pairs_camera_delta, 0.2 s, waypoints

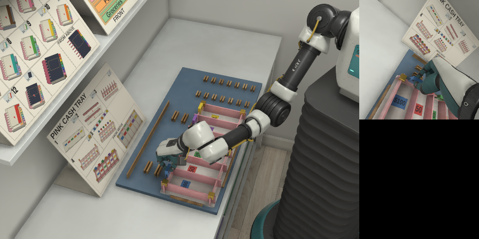R -40 166 1487, 0 71 71, -93 -27 27, 0, tips 15 36 124, 16 57 125, 7 45 63, -10 42 56, -22 42 51. Base. Camera 1261, -2 -71 -70

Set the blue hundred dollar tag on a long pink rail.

position x=+0 y=+3 z=-1 rotation rx=-0.3 ry=+0.0 rz=+0.0 grip=-1 thumb thumb_x=+1 thumb_y=+10 thumb_z=-3 index index_x=+2 index_y=-10 index_z=-4 middle middle_x=+0 middle_y=+0 middle_z=+0 ring ring_x=+0 ring_y=+0 ring_z=+0 little little_x=+1 little_y=+0 little_z=+0 | base forward=+0 left=+0 turn_left=+0.0
